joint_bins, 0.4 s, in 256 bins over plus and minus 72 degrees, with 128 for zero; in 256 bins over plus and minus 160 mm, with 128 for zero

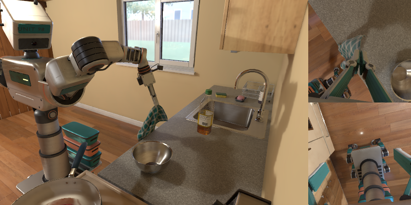R joints 123 9 -101 99 -87 97 -125, 419 17 1143, 0 0 -100, 0 -100 0, 144. L joints 146 54 31 125 54 84 -87, -255 606 1139, -24 23 -94, 71 71 0, 2. Torso joints 329. Camera 565 1110 1499, -79 -50 -35, -54 84 1

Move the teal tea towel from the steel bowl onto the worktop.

128 128 128 128 128 128 128 255 119 134 149 117 142 119 144 0 128
